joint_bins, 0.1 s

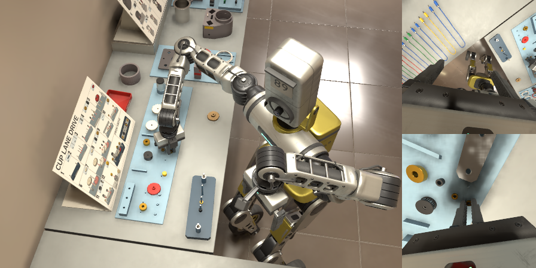R joints 80 81 -99 127 -103 76 -36, 316 -319 22, 0 0 -100, -100 10 0, 12. L joints -10 147 45 85 148 -109 35, 331 231 474, 0 0 -100, 0 -100 0, 110. Torso joints 427. Base. Camera 714 584 1482, -30 -50 -81, -85 52 -1

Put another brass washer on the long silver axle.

132 130 132 130 133 134 127 0 128 128 128 128 128 128 128 255 128 128 128 128
